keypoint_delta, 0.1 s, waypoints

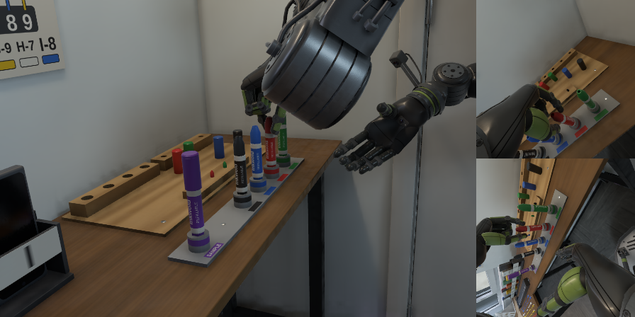R 199 205 743, -67 -8 -74, -49 79 37, 96, tips 15 -12 123, 21 106 124, 4 106 125, -13 107 122, -28 104 102. L 46 197 807, 0 100 -1, 85 0 -53, 6, tips 4 -31 124, 26 -60 125, 7 -44 71, -9 -41 62, -21 -40 56. Camera 1045, -2 30 95, 100 6 0

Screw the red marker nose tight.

R500500501501501498501500499t500500500 L500500500496500502504500498t513496499i490504499m500500500r500500500l500500499
